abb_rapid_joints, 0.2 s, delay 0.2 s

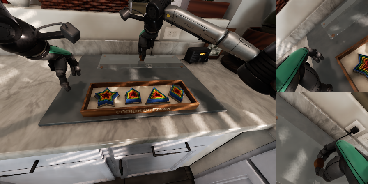R joints 107 35 -77 83 -115 82 -130, 645 -113 111, 0 0 -100, 100 -6 0, 21, tips 15 28 124, 24 64 126, 6 64 125, -10 42 56, -22 42 51. L joints 85 50 -51 121 60 -100 54, 496 175 94, 1 0 -100, -100 5 -1, 73, tips 15 -3 124, 24 -91 126, 6 -91 125, -9 -40 66, -21 -39 60. Torso joints 178. Base. Head -11 31. Camera 164 10 317, 72 -17 -67, -18 -98 6
T_ROB_R: MoveAbsJ [107.0,34.9,-77.3,82.5,-115.0,81.9,-129.7], vmax, fine, tool0;
T_ROB_R: g_MoveTo 21.3;
T_ROB_R: Set_thumb [15.3,27.8,124.0];
T_ROB_R: Set_index [24.2,64.4,125.6];
T_ROB_R: Set_middle [6.3,63.8,124.8];
T_ROB_R: Set_ring [-10.4,42.3,56.0];
T_ROB_R: Set_little [-21.9,41.9,51.2];
T_ROB_L: MoveAbsJ [85.0,49.7,-51.4,121.3,59.7,-99.5,54.0], vmax, fine, tool0;
T_ROB_L: g_MoveTo 72.6;
T_ROB_L: Set_thumb [15.1,-3.2,124.3];
T_ROB_L: Set_index [23.8,-90.9,125.6];
T_ROB_L: Set_middle [5.8,-90.7,125.3];
T_ROB_L: Set_ring [-9.5,-40.3,66.2];
T_ROB_L: Set_little [-21.1,-39.3,59.6];
Set_torso [178.3];
Set_base [0.0,0.0,0.0];
Set_head [-10.6,31.5];

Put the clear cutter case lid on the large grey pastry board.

T_ROB_R: MoveAbsJ [107.9,20.3,-77.4,49.5,-114.7,71.9,-146.4], vmax, fine, tool0;
T_ROB_R: g_MoveTo 6.3;
T_ROB_R: Set_thumb [17.1,46.5,118.0];
T_ROB_R: Set_index [22.6,53.1,121.6];
T_ROB_R: Set_middle [5.9,54.6,121.1];
T_ROB_R: Set_ring [-10.6,42.6,55.6];
T_ROB_R: Set_little [-21.2,41.0,51.9];
T_ROB_L: MoveAbsJ [87.3,38.6,-58.2,123.2,55.0,-104.4,65.2], vmax, fine, tool0;
T_ROB_L: g_MoveTo 72.8;
T_ROB_L: Set_thumb [15.1,-2.9,124.3];
T_ROB_L: Set_index [23.8,-90.7,125.1];
T_ROB_L: Set_middle [5.8,-90.5,125.3];
T_ROB_L: Set_ring [-9.5,-40.2,66.1];
T_ROB_L: Set_little [-20.8,-39.3,59.5];
Set_head [-10.5,31.5];
